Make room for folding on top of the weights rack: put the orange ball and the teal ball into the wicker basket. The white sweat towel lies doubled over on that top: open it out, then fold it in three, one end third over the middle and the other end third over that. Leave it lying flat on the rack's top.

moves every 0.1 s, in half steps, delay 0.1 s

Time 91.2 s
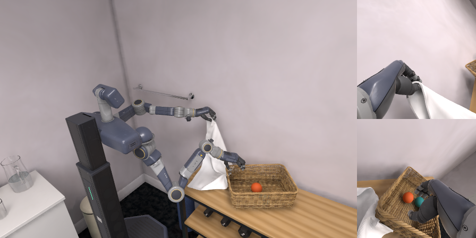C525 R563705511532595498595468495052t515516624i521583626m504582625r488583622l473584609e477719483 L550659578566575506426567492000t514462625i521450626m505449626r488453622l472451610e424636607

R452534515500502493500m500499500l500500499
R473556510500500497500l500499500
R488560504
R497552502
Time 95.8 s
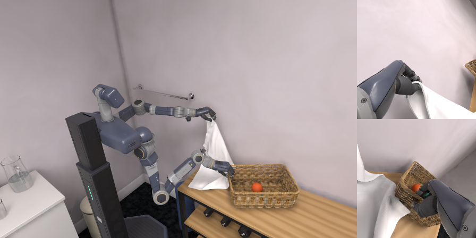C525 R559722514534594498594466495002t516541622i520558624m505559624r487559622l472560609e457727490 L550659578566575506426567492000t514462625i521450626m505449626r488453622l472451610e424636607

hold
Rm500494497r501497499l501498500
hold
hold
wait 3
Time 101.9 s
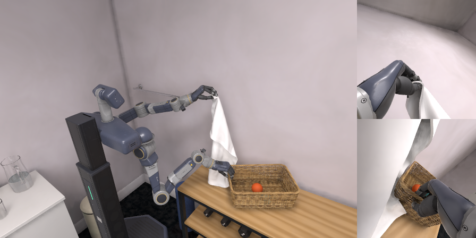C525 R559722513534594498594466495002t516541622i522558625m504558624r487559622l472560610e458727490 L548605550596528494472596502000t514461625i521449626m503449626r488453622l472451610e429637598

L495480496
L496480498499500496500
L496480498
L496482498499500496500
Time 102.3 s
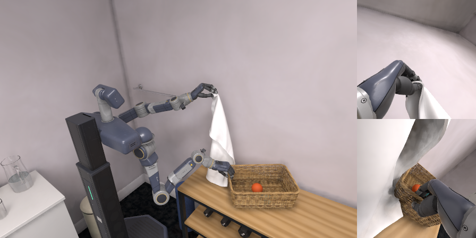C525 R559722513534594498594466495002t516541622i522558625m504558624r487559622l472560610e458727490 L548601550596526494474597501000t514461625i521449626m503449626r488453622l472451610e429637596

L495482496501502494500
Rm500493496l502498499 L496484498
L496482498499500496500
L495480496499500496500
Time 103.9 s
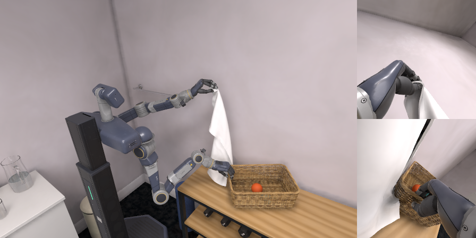C525 R559722513534594498594466495002t516541622i522558625m504558623r487559622l473561610e457726491 L548595549598521493479598502000t514461625i521449626m503449626r488453622l472451610e430636595

hold
hold
hold
hold
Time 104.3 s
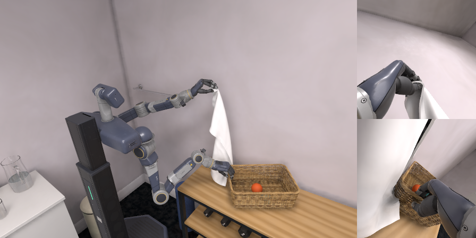C525 R559722513534594498594466495002t516541622i522558625m504558623r487559622l473561610e457726491 L548595549598521493479598502000t514461625i521449626m503449626r488453622l472451610e430636594

Ri498482492r501497499
hold
hold
hold
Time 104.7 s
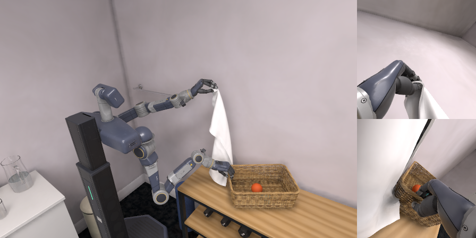C525 R559722514534594498594466495002t516541622i520558624m504558623r488559622l472561610e457726491 L548595549598521493479598502000t514461625i521449626m503449626r488453622l472451610e430636594

hold
hold
hold
hold
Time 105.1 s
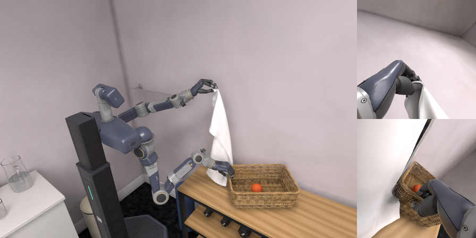C525 R559722514534594498594466495002t516541622i520558624m504558623r488559622l472561610e457726491 L548595549598521493479598502000t514461625i521449626m503449626r488453622l472451610e430636594

hold
hold
hold
hold
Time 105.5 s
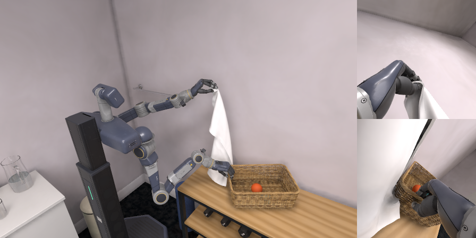C525 R559722514534594498594466495002t516541622i520558624m504558623r488559622l472561610e457726491 L548595549598521493479598502000t514461625i521449626m503449626r488453622l472451610e430636594

hold
hold
hold
hold
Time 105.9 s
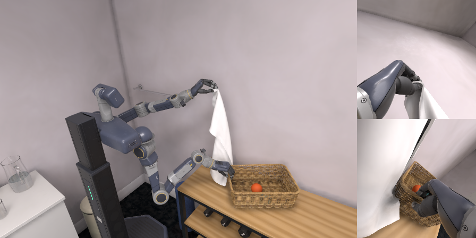C525 R559722514534594498594466495002t516541622i520558624m504558623r488559622l472561610e457726491 L548595549598521493479598502000t514461625i521449626m503449626r488453622l472451610e430636594

hold
hold
hold
hold
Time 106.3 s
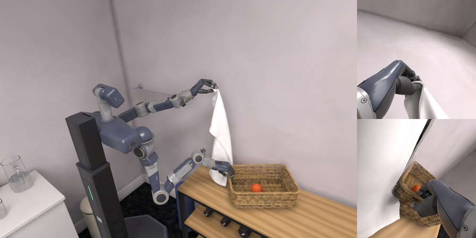C525 R559722514534594498594466495002t516541622i520558624m504558623r488559622l472561610e457726491 L548595549598521493479598502000t514461625i521449626m503449626r488453622l472451610e430636594

Rt502520491i500481491r500498500l500499500
hold
hold
Ri503480491r500497499l500498500
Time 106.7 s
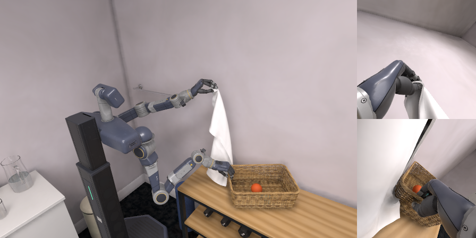C525 R559722514534594498594466495002t515541622i517558624m504558623r488559623l472561610e457726491 L548595549598521493479598502000t514461625i521449626m503449626r488453622l472451610e430636594

hold
hold
Ri498483492r500497499l500497499
hold
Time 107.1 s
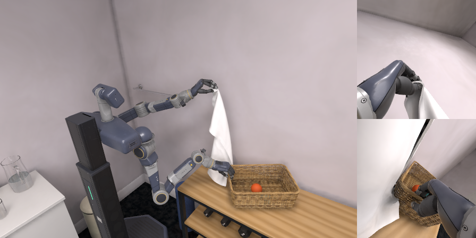C525 R559722513534594498594466494002t517540622i523557624m504558623r487558623l472560610e457726490 L548595549598521493479598502000t514461625i521449626m503449626r488453622l472451610e430636594

hold
hold
hold
hold
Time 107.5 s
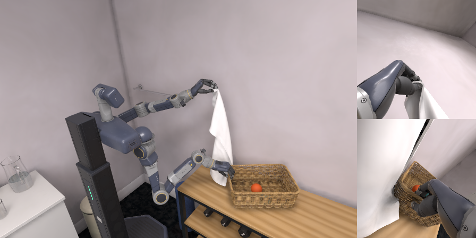C525 R559722513534594498594466495002t517540622i523557624m504558623r487558623l472560610e457726490 L548595549598521493479598502000t514461625i521449626m503449626r488453622l472451610e430636595

hold
Rt499521491i497482492r501497499l501498500
hold
hold
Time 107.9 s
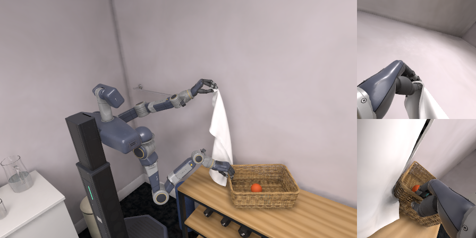C525 R559722513534594498594466495002t516540622i520557624m504558623r488558623l472560610e457726490 L548595549598521493479598502000t514461625i521449626m503449626r488453622l472451610e430636595

hold
L496494498
L496492498
L494490499500500497500
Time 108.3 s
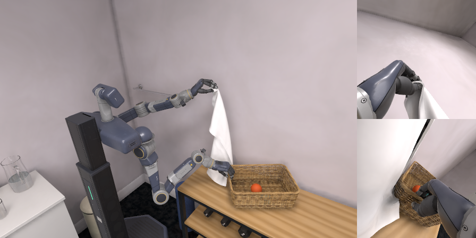C525 R559722513534594498594466495002t516540622i520557624m504558623r488558623l472560610e457726490 L548594549598521493479598501000t514461625i521449626m503449626r488453622l472451610e430635594

L496486501499500496500
Rt500521490i500481491l502498499 L496486501
L497486500499500496500
L496482498
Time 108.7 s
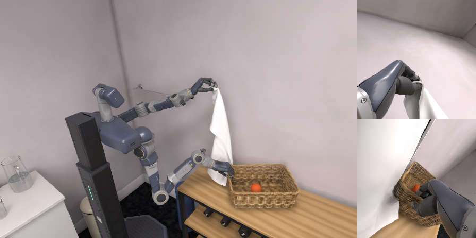C525 R559722513534594498594466494002t517540622i524557624m504558623r488558623l473560610e457726490 L548591549598518493482598501000t514461625i521449626m503449626r488453622l472451610e431636593

Rt499521490i496483491m500494497l501499500 L495484496499502496500
L493482497500502493500
L494484499
Ri499481491l501498499 L494484499499500496500
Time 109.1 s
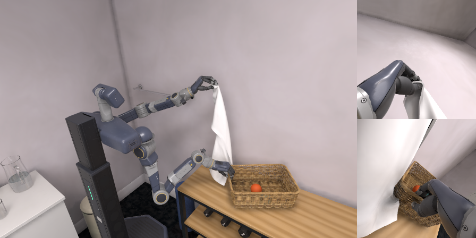C525 R559722514534594498594466495002t516541622i521558624m503558623r488558623l473560610e457726491 L548588549599515492485599501000t514461625i521449626m503449626r488453622l472451610e431636592

L493482497499500496500
L494482499499500496500
Ri492484493m501495498l499500500 L493480500499500496500
L493482500501500494500
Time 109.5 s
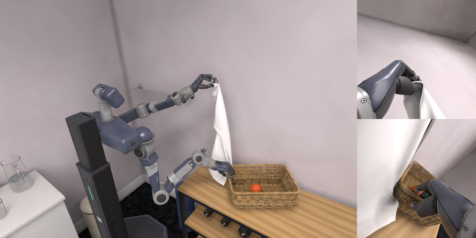C525 R559722513534594498594466494002t517540622i527557624m503557623r488558623l474560609e457726490 L549585548599513492487599501000t514461625i521449626m503449626r488453622l472451610e432636590

Ri493483492 L492482499500500493500
Ri497481491m501494497l501499500 L494482499
L494480499499500496500
L492478499498500494500e504506485
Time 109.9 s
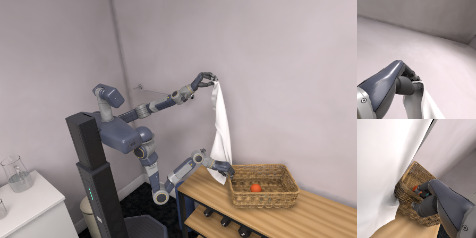C525 R559722513534594498594466494002t517539622i530555624m504557623r488557622l473560610e457726491 L549582548599509492491600500000t514461625i521449626m503449626r488453622l472451610e432636588

Rt500522490l499498499 L492480499498500494500
Rm500496498l500497499 L493480500501500494500e507510485
Ri490482490l501498499e499496496 L491480501501500494500
L490484500499500496500
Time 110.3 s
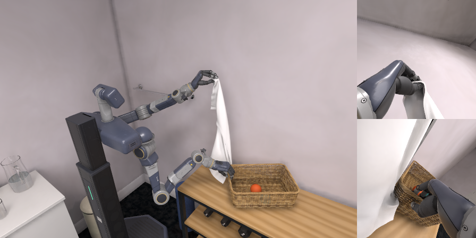C525 R559721513534594498594466494002t517539622i526556624m504557623r488557622l473560609e457726490 L549579548599506492494600500000t514461625i521449626m503449626r488453622l472451610e433638586

L490484500499500496500e503506488
Ri500482492m500494498r500497499l502499500 L490486500499500496500
L492492499
hold
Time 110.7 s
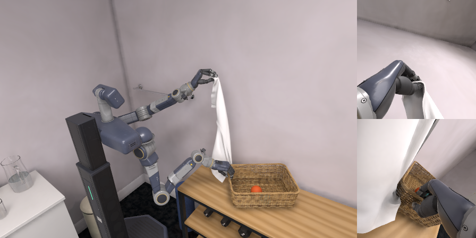C525 R559721513534594498594466494002t516540622i524557624m504557624r488558623l475560609e458727490 L548577548600505492495600500000t514461625i521449626m503449626r488453622l472451610e434639584

Rt502521491i496481490l499499499
hold
Ri494480490 L493494500
hold
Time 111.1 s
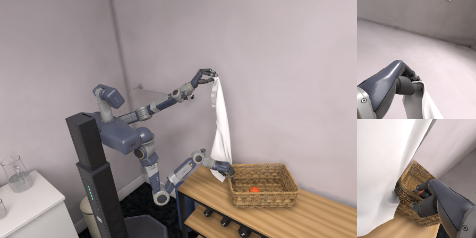C525 R559722513534594498594466494002t517540622i522556624m504557624r487557623l473560609e458727490 L548577548600504492496600500000t514461625i521449626m503449626r488453622l472451610e434639584

Rt500522490l501500500
Ri501483492
hold
Rl499501500
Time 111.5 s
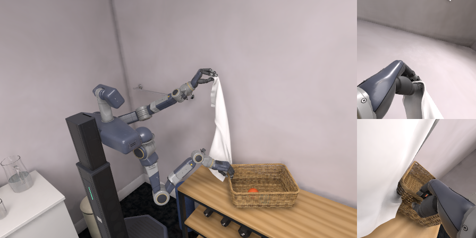C525 R559722514534594498594466494002t516540622i520557624m504557624r487557623l474561609e458727490 L548577548600504492496600500000t514461625i521449626m503449626r488453622l472451610e434639584

hold
Ri499481491 L493496500
hold
hold
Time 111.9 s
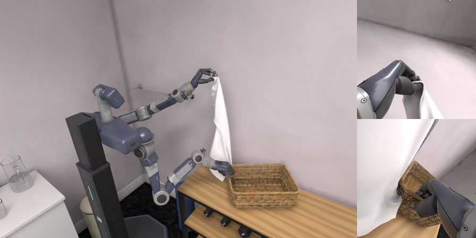C525 R559722514534594498594466494002t515540622i518557624m504557624r487558623l473562609e458727490 L548577548600504492496600500000t514461625i521449626m503449626r488453622l472451610e434639584

Ri502483493
hold
hold
hold
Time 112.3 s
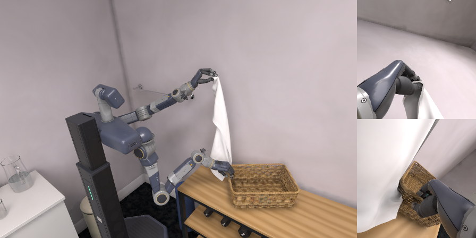C525 R559722514534594498594466495002t515540622i518557624m504557624r487558623l473562609e458727490 L548577548600504492496600500000t514461625i521449626m503449626r488453622l472451610e434639584

hold
hold
hold
hold
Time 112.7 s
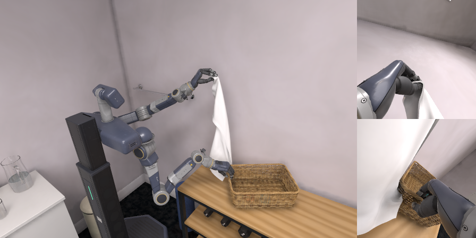C525 R559722514534594498594466495002t515540622i518557624m504557624r487558623l473562609e458727490 L548577548600504492496600500000t514461625i521449626m503449626r488453622l472451610e434639584

hold
hold
hold
hold
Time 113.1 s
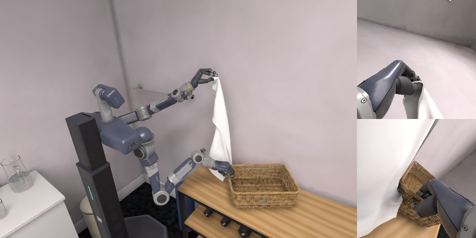C525 R559722514534594498594466495002t515540622i518557624m504557624r487558623l473562609e458727490 L548577548600504492496600500000t514461625i521449626m503449626r488453622l472451610e434639584

hold
hold
hold
hold
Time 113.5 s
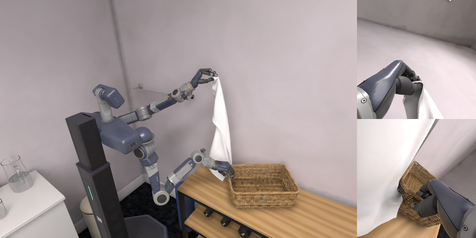C525 R559722514534594498594466495002t515540622i518557624m504557624r487558623l473562609e458727490 L548577548600504492496600500000t514461625i521449626m503449626r488453622l472451610e434639584

Rt503521491i502482491
hold
hold
hold
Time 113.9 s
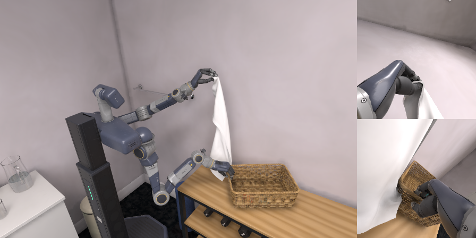C525 R559722513534594498594466494002t519539622i527556624m504557624r487557623l473562609e458727490 L548577548600504492496600500000t514461625i521449626m503449626r488453622l472451610e434639584

hold
hold
Rt499522491i493482491
hold
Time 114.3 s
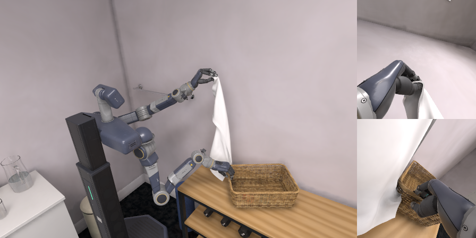C525 R559722513534594498594466494002t519539622i527556624m504557624r487557623l473562609e458727490 L548577548600504492496600500000t514461625i521449626m503449626r488453622l472451610e434639584

Ri493481490m500495497
hold
hold
Ri500482492m501494497r501497499
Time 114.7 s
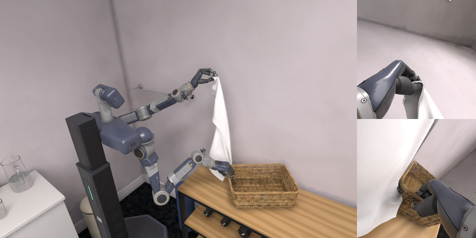C525 R559722514534594498594466494002t515540622i518557624m503558623r487558623l473562609e458727490 L548577549600504492496600500000t514461625i521449626m503449626r488453622l472451610e434639584

hold
hold
R499502498
hold
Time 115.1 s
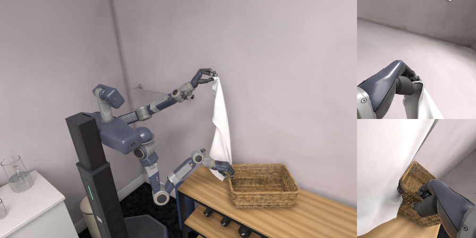C525 R559722514534594498594466494002t516540622i520557624m504558623r488558623l473562609e458727490 L548577548600504492496600500000t514461625i521449626m503449626r488453622l472451610e434639584

hold
hold
hold
hold
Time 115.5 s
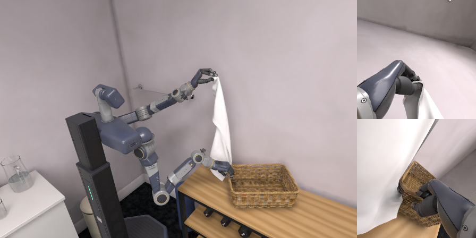C525 R559722514534594498594466494002t516540622i520557624m504558623r488558623l473562609e458727490 L548577548600504492496600500000t514461625i521449626m503449626r488453622l472451610e434639584

hold
hold
hold
hold
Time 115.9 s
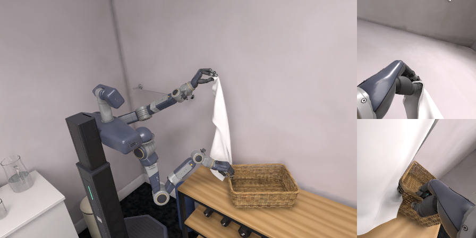C525 R559722514534594498594466494002t516540622i520557624m504558623r488558623l473562609e458727490 L548577548600504492496600500000t514461625i521449626m503449626r488453622l472451610e434639584

hold
hold
hold
hold
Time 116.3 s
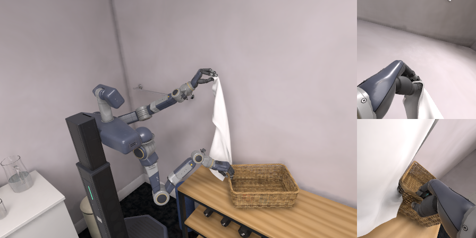C525 R559722514534594498594466494002t516540622i520557624m504558623r488558623l473562609e458727490 L548577548600504492496600500000t514461625i521449626m503449626r488453622l472451610e434639584

hold
hold
hold
hold
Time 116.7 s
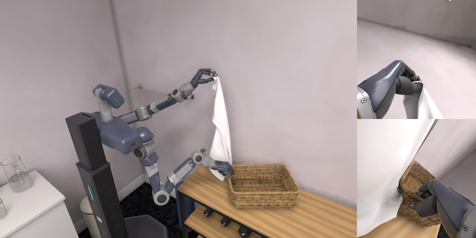C525 R559722514534594498594466494002t516540622i520557624m504558623r488558623l473562609e458727490 L548577548600504492496600500000t514461625i521449626m503449626r488453622l472451610e434639584

hold
hold
hold
hold
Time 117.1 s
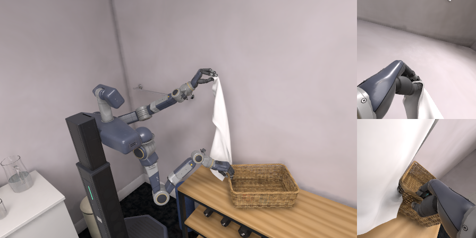C525 R559722514534594498594466494002t516540622i520557624m504558623r488558623l473562609e458727490 L548577548600504492496600500000t514461625i521449626m503449626r488453622l472451610e434639584

hold
hold
hold
hold
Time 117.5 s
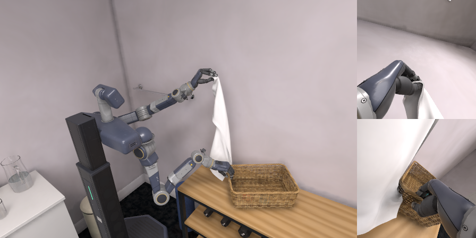C525 R559722514534594498594466494002t516540622i520557624m504558623r488558623l473562609e458727490 L548577548600504492496600500000t514461625i521449626m503449626r488453622l472451610e434639584

hold
hold
Rt503521490i500482491
hold
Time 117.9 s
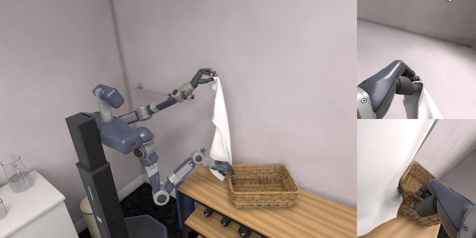C525 R559722513534594498594466494002t516540622i522557624m504558623r488558623l473562609e458727490 L548577548600504492496600500000t514461625i521449626m503449626r488453622l472451610e434639584

hold
hold
hold
hold
hold
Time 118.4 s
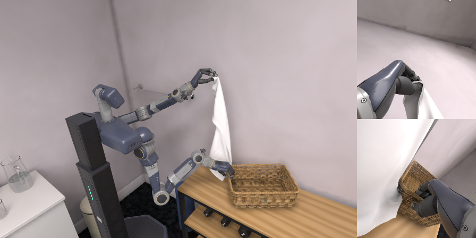C525 R559722513534594498594466494002t517540622i522557624m504557623r488558623l473562609e458727490 L548577548600504492496600500000t514461625i521449626m503449626r488453622l472451610e434639584

hold
hold
hold
hold
hold
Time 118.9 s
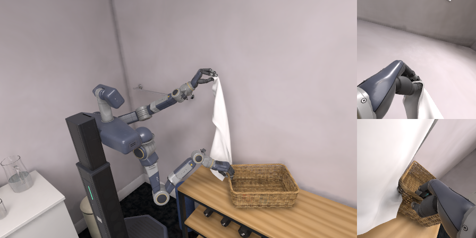C525 R559722513534594498594466494002t517540622i522557624m504557623r488558623l473562609e458727490 L548577548600504492496600500000t514461625i521449626m503449626r488453622l472451610e434639584

hold
hold
hold
hold
hold
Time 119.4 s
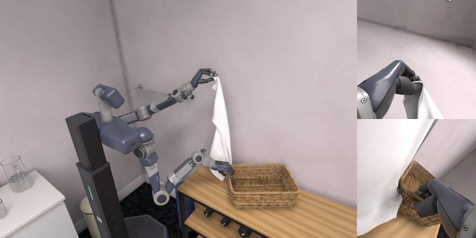C525 R559722513534594498594466494002t517540622i522557624m504557623r488558623l473562609e458727490 L548577548600504492496600500000t514461625i521449626m503449626r488453622l472451610e434639584

hold
hold
hold
hold
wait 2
